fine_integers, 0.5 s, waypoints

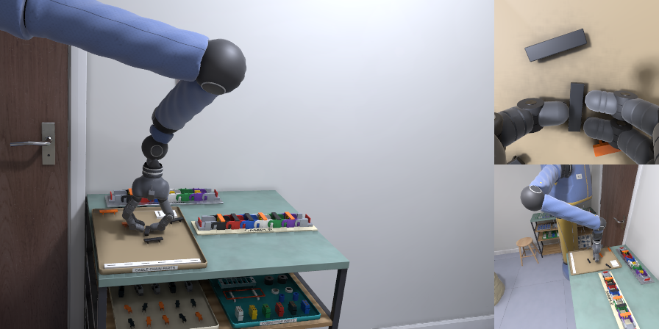R 566 -357 17, -2 4 -100, -61 79 4, 15, tips 0 -19 159, 15 18 160, -15 19 160. Base. Camera -618 -1371 717, 83 48 -29, 52 -85 10
56621,-35679,1718,10158,-29606,-675,1487,0,-1921,15892,1517,1779,16004,-1517,1853,16004,0,0,0

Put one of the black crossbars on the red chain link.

56596,-35679,1728,10160,-29608,-676,0,0,-1320,15908,1517,839,16010,-1517,913,16009,-4,-1,0
